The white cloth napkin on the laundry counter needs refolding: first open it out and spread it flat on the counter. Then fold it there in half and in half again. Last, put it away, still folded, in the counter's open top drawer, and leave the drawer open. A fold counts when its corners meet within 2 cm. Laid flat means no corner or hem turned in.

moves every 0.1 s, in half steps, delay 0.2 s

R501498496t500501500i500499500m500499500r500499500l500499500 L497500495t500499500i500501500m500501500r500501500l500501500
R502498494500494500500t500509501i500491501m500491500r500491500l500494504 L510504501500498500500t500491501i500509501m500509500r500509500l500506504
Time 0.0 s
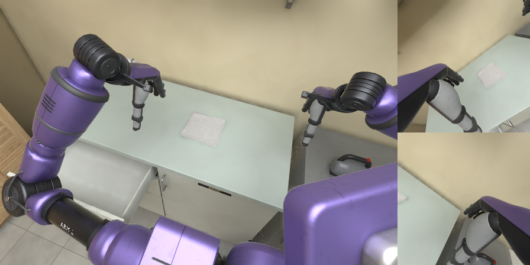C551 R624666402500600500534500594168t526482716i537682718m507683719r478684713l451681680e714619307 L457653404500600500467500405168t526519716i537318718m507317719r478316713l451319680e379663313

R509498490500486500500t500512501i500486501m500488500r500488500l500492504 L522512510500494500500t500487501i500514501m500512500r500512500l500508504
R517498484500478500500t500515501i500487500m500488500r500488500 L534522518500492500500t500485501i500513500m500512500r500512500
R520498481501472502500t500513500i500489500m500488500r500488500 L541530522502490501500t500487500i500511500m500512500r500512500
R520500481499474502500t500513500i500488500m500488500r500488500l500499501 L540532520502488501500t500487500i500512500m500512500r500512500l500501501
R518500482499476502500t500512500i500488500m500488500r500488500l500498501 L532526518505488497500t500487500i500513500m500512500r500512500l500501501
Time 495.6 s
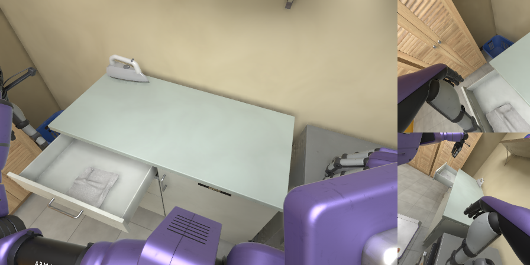C551 R650676329495600503418494557168t526481716i537683718m507683719r478684713l451681680e773611230 L331684382522596484593474473168t527519716i537317718m507317719r478316713l451319680e368664278

hold
hold
hold
hold
hold
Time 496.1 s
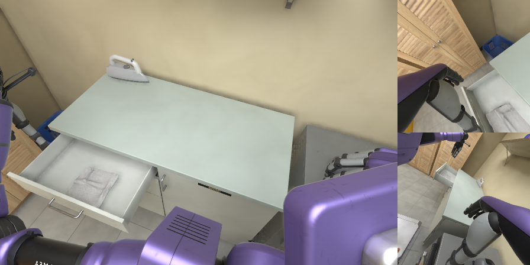C551 R650676329495600503418494557168t526481716i537683718m507683719r478684713l451681680e773611230 L331684382522596484593474473168t527519716i537317718m507317719r478316713l451319680e368664278

hold
hold
hold
hold
hold
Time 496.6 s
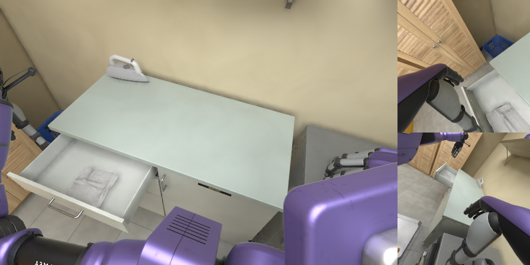C551 R650676329495600503418494557168t526481716i537683718m507683719r478684713l451681680e773611230 L331684382522596484593474473168t527519716i537317718m507317719r478316713l451319680e368664278

done
